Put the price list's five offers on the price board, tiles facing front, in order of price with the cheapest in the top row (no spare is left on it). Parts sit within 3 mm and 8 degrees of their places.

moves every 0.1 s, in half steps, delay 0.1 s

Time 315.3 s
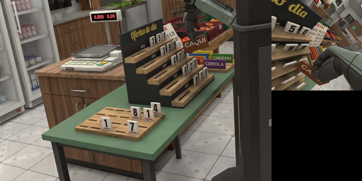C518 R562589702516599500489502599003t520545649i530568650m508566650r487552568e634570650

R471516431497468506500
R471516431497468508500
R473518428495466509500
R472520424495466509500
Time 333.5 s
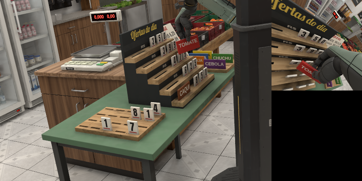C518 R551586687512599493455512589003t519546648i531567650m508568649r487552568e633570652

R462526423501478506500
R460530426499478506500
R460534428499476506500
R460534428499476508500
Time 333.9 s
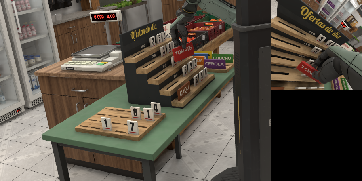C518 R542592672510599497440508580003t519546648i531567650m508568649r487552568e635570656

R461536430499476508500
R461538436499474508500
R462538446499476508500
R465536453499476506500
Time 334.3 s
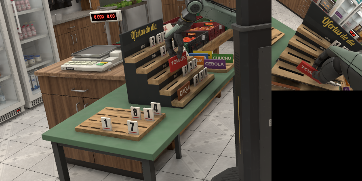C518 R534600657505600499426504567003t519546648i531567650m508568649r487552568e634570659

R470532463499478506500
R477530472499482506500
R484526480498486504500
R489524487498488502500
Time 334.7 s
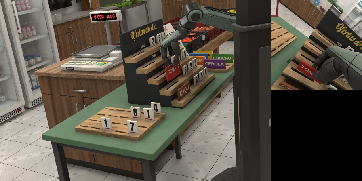C518 R528607650502600500417502556003t519546648i531567650m508568649r487552568e634570659

R493520491498490502500
R497516494498492502500
R498510498
hold
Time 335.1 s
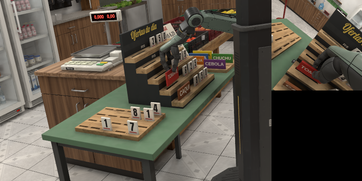C518 R526611648501600499413501550003t519546648i531567650m508568649r487552568e635569659

hold
hold
R500502500
R500504500500502502500
R500506500502504502500
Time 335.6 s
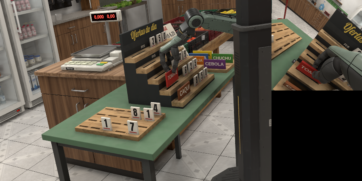C518 R526611648500600499414501551003t519546648i531567650m508568649r487552568e636569660

R498508500502504500500
R498506498500504500500
R498504498
R500502500
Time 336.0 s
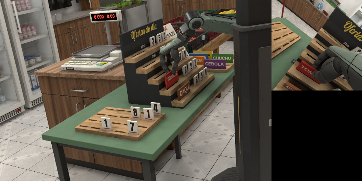C518 R526613648500600499415500553003t519546648i531567650m508568649r487552568e635569660

hold
hold
hold
R500500500502502500500
hold
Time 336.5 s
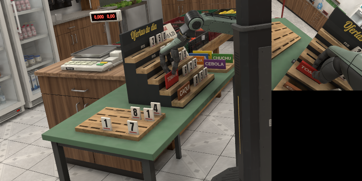C518 R526613648500600500415500553003t519546648i531567650m508568649r487552568e635569660

R500502498
R500504498
R500504500
R500506500
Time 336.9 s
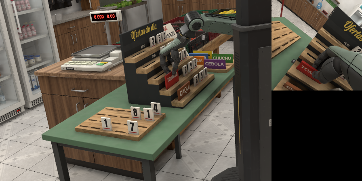C518 R526614648500600500416500554003t519546648i531567650m508568649r487552568e635569660

R502506500
R502504500
R500502500
Rt501513496
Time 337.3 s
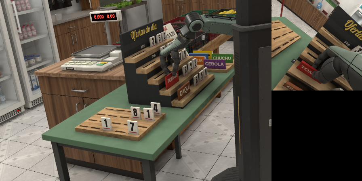C518 R526615648500600500416500554003t519546648i531567650m508568649r487552568e635569660

hold
hold
Rt501507498i499496499m500496499
Rt500501500i500501500m500500501
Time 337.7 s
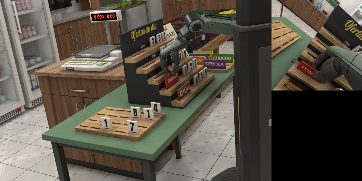C518 R526615648500600500416500554003t519545648i531567650m508568649r487552568e635569660

Rt500499500m500501500
Ri500501500
Ri500501500m500501499
Rt500499500
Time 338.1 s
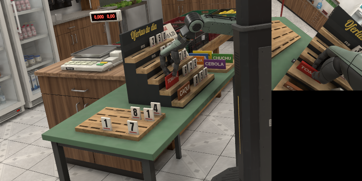C518 R526615648500600500416500554007t519544649i531569650m508570650r487552568e635569660

Ri500501500m500502500
Rt500498500m500501500r500500501
Ri500501500r500498505
R500496500r500499506
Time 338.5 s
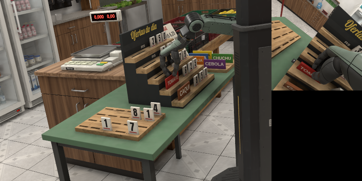C518 R526615648500600500416500554009t519542649i531570650m508571650r487552568e635569660

R502492500r500499506
R502486500r500499506
R502482500r500498505
R500480500r500498504
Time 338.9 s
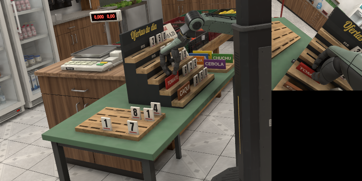C518 R526612648500600500416500554010t519542649i531571650m508571650r487549578e635569660

R500486500
R500494500
hold
hold
R500494502500502500500t501496500i500504500m500503500
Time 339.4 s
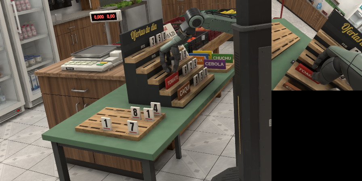C518 R526610648500600500416500554010t519542649i531571650m508571650r487548579e635569660

R500488504500506500500t501493500i500507500m500507500
R503482510500510500500t500492500i500508500m500508500
R508480515500512500500t500494500
R511478527500514500500
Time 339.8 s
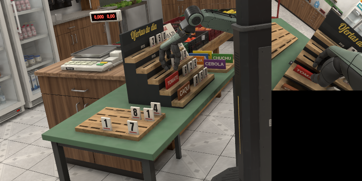C518 R527606650500600500419500559026t519534649i531579650m508579649r487548579e634570660

R514476537500516498500
R519474550500520498500
R524472560502524498500
R527472572502526498500
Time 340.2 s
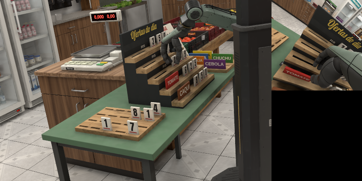C518 R531601660501600500429501571028t519533649i531579650m508580650r487548579e635569658

R530472577502528498500
R532474581502530496500
R533476585502532496500
R533478589502532498500
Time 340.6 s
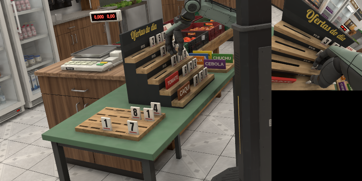C518 R538595678502600499447502585028t519533649i531579650m508580650r487548579e636569654

R536482593502532498500
R536486593502532496500
R535490591502532496500
R535496591502530498500
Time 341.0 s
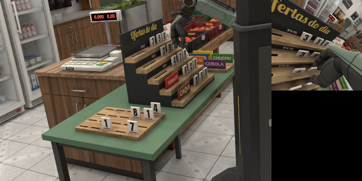C518 R546592698504600497468504595028t519533649i531579650m508580650r487548579e632570650

R535502591504528498500
R537508589504526498500
R539512586504524500500
R541516588504520500500
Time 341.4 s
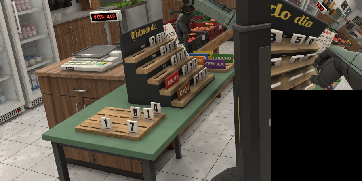C518 R555593718503600497488504599028t519533649i531579650m508580650r487548579e627570649

R543516588504520500500
R541518586504520500500
R539522586504518502500
R537526585504518502500
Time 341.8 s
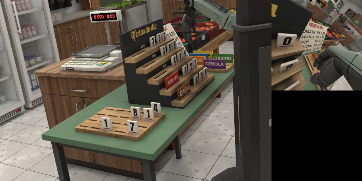C518 R564597737502600497502503600028t519533649i531579650m508580650r487548579e621571651

R533528585504518500500
R533528589504518500500
R533530591504518500500
R535532589504520500500
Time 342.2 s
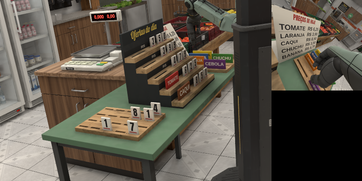C518 R571603756501600498516502599028t519533649i531579650m508580650r487548579e615571658

R535530589506520499500
R535530589506518499500
R537532589504518500500
R535534589504518500500
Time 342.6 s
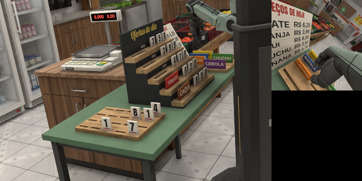C518 R579610775501600499530501595028t519533649i531579650m508580650r487548579e610570670

R531532589504518500500
R529530584504518500500
R528528576504516500500
R525526566504514500500
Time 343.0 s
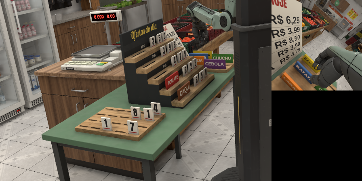C518 R586617793501600500542500591028t519533649i531579650m508580650r487548579e607566684

R520524556504514500500
R517522549504512500500
R514522539504510500500
R511520527502510500500
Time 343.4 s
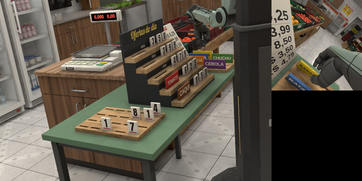C518 R590622803501600501550498587028t519533649i531579650m508580650r487548579e605563691

R508518519502508500500
R503514512502506500500
R502512504502504500500
R500506502
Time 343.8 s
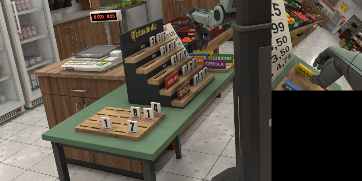C518 R591626807501600502555498584028t519533649i531579650m508580650r487548579e604561696

hold
R500500500
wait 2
R500504500
R500508500
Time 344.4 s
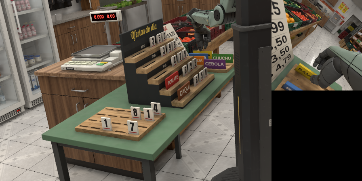C518 R591626807501600503555497584028t519533649i531579650m508580650r487548579e604561696

R500512500
R500514500
R498516500
R498516500
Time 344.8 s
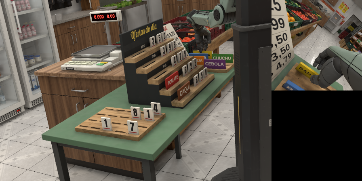C518 R591630807501600503555497584028t519533649i531579650m508580650r487548579e604561697

R500514500
R500510500
hold
hold
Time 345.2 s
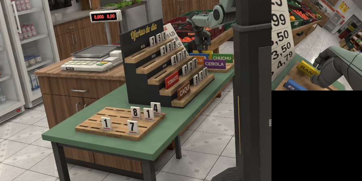C518 R591632807501600503555497584028t519533649i531579650m508580650r487548579e604561697

R500500500
hold
Rt500502500i500498500m500499500
Rt500506500i500495500m500496500
Ri500495500
Rt500505500i500495500m500496500
Rt500504500i500495500m500495500
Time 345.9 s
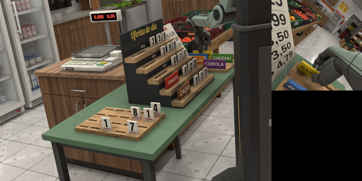C518 R591632807501600503555497584018t520538649i531575650m508576650r487548579e604561697

Rt500504500i500495500
Rt500504500i500494500m500495500
Rt500504500i500494500m500495500
Rt500504500i500494500m500495500
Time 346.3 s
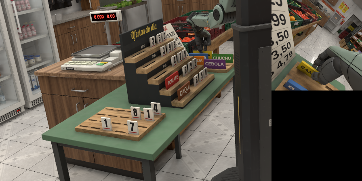C518 R591632807501600503555497584007t520543649i531568650m508570650r487548579e604561697

Rt500499500i500499500m500495500
Rm500495500
Rt500505498i499496498m500499499
Rt501513496i499493498m499498498r500500498
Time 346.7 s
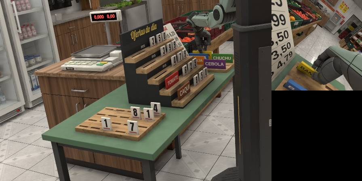C518 R591632807501600503555497584005t520541649i531566650m509566650r487548579e604561697

Rt501518494i498491497m499496497r500500496
Rt501518495i498491497m499494497
Rr500500496
Rt502516495i498490497r500500497
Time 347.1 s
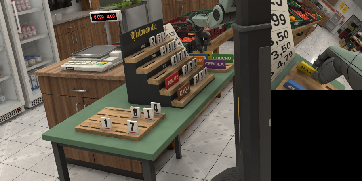C518 R591632807501600503555497584003t519544649i531566650m508566649r487548575e604561697

Rr500500497
R500494500r500501497
R500490500
R500486500r500501497
